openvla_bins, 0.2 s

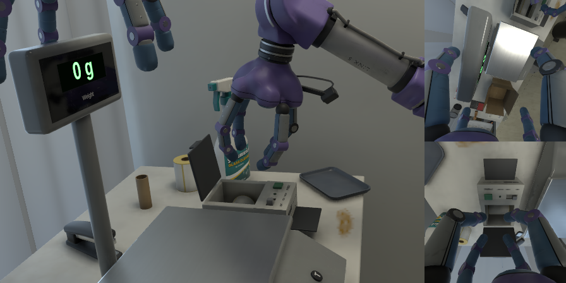R 76 19 848, -18 90 40, -88 3 -47, 60, tips 0 -40 179, 40 0 179, 0 40 179, -40 0 179. L -143 -105 524, 9 94 32, 72 -28 64, 195, tips 0 110 179, 110 0 179, 0 -110 179, -110 0 179. Camera 1224, -9 -94 -32

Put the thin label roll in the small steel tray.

117 137 126 126 135 108 78 128 128 128 128 128 128 128 128 128 128 128 128 128 128 128 128 128 128 255 128 128 128 128 128 128 128 128 128 128 128 128
